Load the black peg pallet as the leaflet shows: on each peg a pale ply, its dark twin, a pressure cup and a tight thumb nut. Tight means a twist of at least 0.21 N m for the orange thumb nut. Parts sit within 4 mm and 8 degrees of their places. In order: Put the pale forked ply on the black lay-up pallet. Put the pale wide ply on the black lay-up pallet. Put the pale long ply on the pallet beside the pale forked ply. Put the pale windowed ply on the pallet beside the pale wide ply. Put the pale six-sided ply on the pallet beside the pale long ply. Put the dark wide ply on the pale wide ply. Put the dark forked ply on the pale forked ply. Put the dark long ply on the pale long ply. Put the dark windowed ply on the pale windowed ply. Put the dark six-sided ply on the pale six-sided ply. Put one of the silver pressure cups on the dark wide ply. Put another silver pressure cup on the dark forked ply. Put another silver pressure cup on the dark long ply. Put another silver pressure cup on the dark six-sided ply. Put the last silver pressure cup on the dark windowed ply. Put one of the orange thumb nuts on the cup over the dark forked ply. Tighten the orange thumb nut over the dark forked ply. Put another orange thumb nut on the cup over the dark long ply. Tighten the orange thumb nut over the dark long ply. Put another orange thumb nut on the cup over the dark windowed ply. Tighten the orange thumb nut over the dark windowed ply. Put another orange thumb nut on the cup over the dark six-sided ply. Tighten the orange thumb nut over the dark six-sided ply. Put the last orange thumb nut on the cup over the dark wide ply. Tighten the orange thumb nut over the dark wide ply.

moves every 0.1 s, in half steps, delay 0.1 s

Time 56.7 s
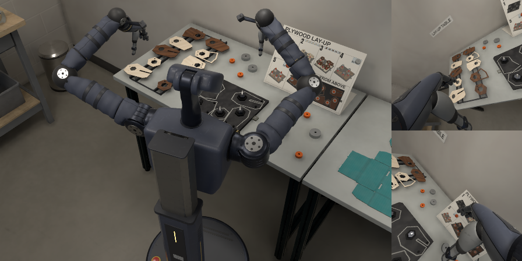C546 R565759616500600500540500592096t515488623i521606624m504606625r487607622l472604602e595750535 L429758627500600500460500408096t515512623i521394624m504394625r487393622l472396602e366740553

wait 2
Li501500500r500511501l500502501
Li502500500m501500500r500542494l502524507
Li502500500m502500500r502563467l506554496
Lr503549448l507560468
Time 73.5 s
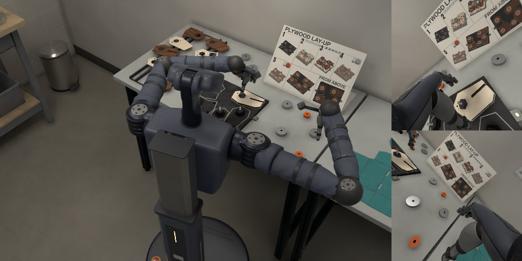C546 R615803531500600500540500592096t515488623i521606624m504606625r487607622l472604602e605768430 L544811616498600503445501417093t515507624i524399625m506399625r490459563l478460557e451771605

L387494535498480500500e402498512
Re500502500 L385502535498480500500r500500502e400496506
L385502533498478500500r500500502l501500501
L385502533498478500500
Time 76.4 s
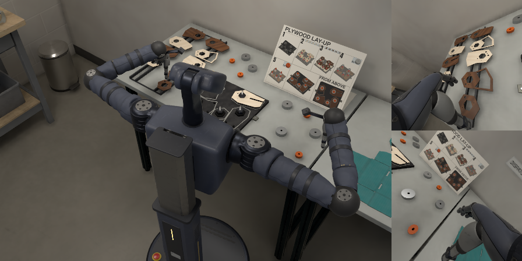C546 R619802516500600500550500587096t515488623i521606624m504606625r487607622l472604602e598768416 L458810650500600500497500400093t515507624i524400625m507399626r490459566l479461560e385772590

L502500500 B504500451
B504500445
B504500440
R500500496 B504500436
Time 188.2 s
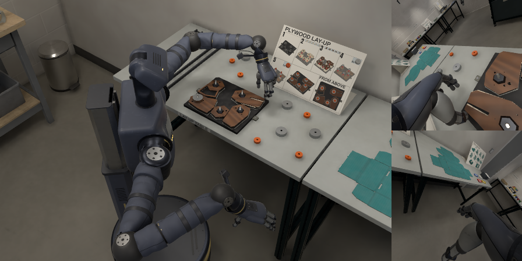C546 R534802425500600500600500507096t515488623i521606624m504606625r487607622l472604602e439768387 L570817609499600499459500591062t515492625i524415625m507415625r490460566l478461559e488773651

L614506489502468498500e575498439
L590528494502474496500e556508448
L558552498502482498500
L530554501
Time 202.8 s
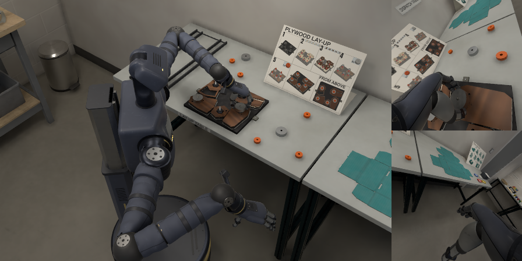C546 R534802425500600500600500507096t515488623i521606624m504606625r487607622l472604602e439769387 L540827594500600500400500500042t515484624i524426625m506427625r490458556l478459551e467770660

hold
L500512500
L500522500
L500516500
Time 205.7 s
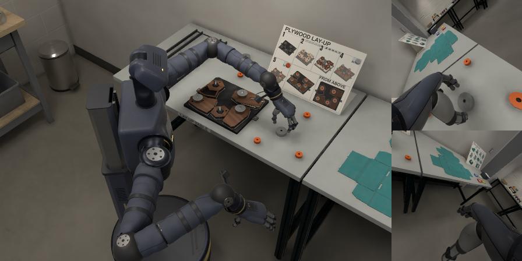C546 R534802425500600500600500507096t515488623i521606624m504606625r487607622l472604602e439769387 L584828562500600500424500565062t515492625i524415626m506415626r490460566l478461560e508770634

L498534500
L498536500
L500530500
L500522500
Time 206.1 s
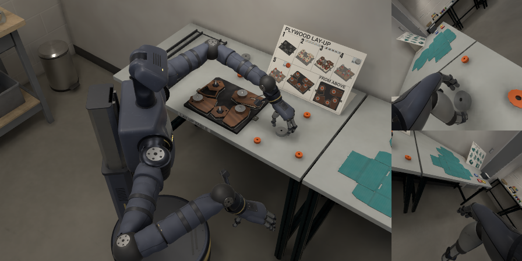C546 R534802425500600500600500507096t515488623i521606624m504606625r487607622l472604602e439769387 L584834562500600500424500565062t515492625i524415626m506415626r490460566l478461560e509774633

L500514500
L500506500
hold
hold
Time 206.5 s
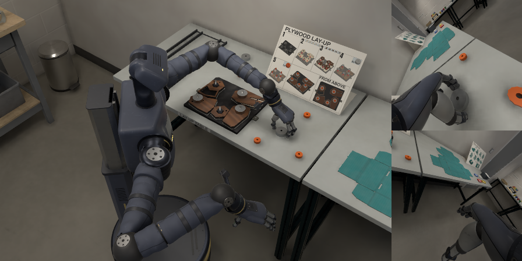C546 R534802425500600500600500507096t515488623i521606624m504606625r487607622l472604602e439769387 L584837562500600500424500565062t515492625i524415626m506415626r490460566l478461560e509775633

Lt500496500i499503500m500504500
Li499504500m500505500
Lt500496500i500504500m500505500
Lt500496500i500504500m500506500
Lt500496500i500505500m500506500
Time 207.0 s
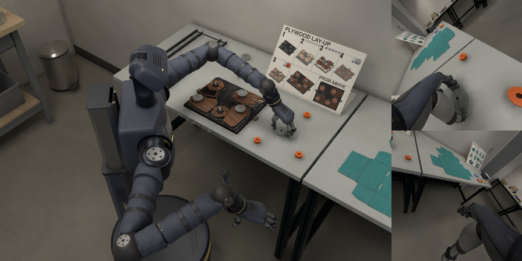C546 R534802425500600500600500507096t515488623i521606624m504606625r487607622l472604602e439769387 L584837562500600500424500565054t515488625i524419626m506420626r490460566l478461560e509775633

Lt500496500i500505500m500506500
Lt500496500i500506500m500506500
Lt500501500i500506500m500501500
Li500503499
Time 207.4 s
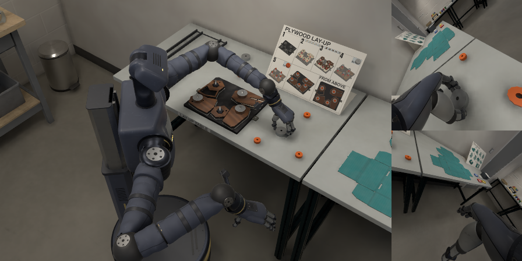C546 R534802425500600500600500507096t515488623i521606624m504606625r487607622l472604602e439769387 L584837562500600500424500565046t515485625i524425626m506425626r490460566l478461560e509775633

Lt500492499i500503499m500504498r500500499l500500499
Lt501484498i499505499m500508498r500500497l500500497
Lt502479497i499507499m500509498l501500497
L500496500t502481497i499508499m500509498r500500497
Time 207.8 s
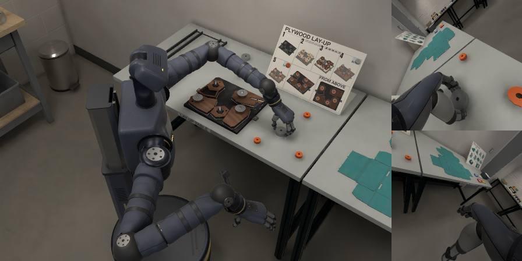C546 R534802425500600500600500507096t515488623i521606624m504606625r487607622l472604602e439769387 L584837562500600500424500565044t515485624i524426625m506426625r490460565l478461558e509775633

L500472500t501481497i499509498m500510497r500500497l501499498
L500442502i499510498m500511497l501500498
L492418504500502502500r500500497l500500498e494458506
L478408509500504502500m500510497l500500498e483452517
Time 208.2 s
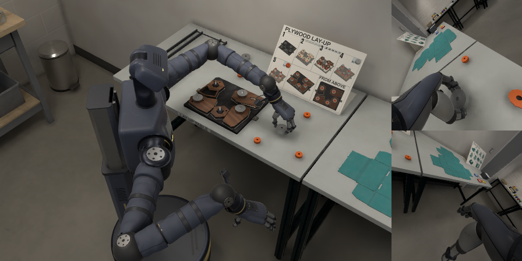C546 R534802425500600500600500507096t515488623i521606624m504606625r487607622l472604602e439768387 L583829563500600500424500565043t515484625i524427625m506427626r491460561l479460555e508769634

L451418524500506500500r499500497l500500498
L422444539500512500500
L402470550500516500500r500499498l500499498
L392492555500516502500
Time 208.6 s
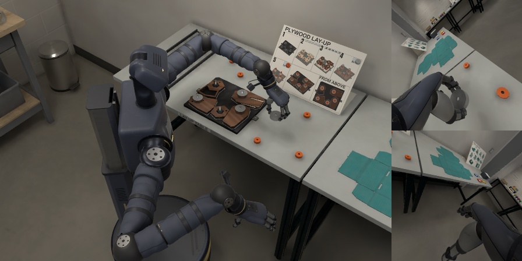C546 R534802425500600500600500507096t515488623i521606624m504606625r487607622l472604602e439768387 L570813569500600500428500570043t515484625i524427625m506427626r490460558l479460553e496765645

L390500555500516502500e403508566
L388502555500516502500r499499499l500499499e396508558
L388500555500516502500e394512549
L388502555500518502500
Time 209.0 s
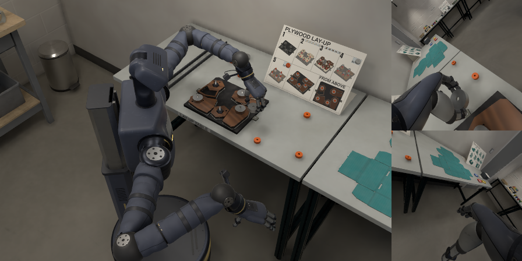C546 R534802425500600500600500507096t515488623i521606624m504606625r487607622l472604602e439768387 L546813581501600500437500578043t515484625i524427625m506427626r490458556l478459551e473767658

L388502555500518502500r500498499
L392506553500516502500
L412522542500514502500
L437540531500510502500
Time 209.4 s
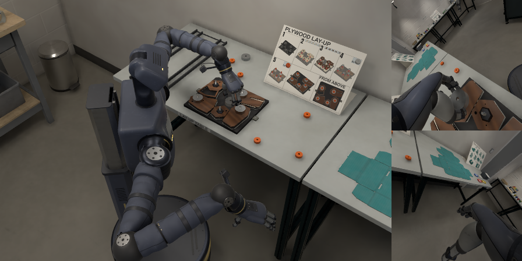C546 R534802425500600500600500507096t515488623i521606624m504606625r487607622l472604602e439768387 L525813591501600500446500584043t515484625i524427625m506427626r490457556l478458551e453771663

L467548517
L490542506500502502500
L500524500
hold
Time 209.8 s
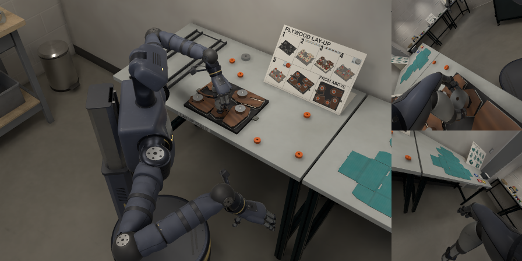C546 R534802425500600500600500507096t515488623i521606624m504606625r487607622l472604602e439768387 L516823595500600500450500587043t515484625i524427625m506427626r490457556l478458551e442773663

L500500500
hold
L500502500
L500506498
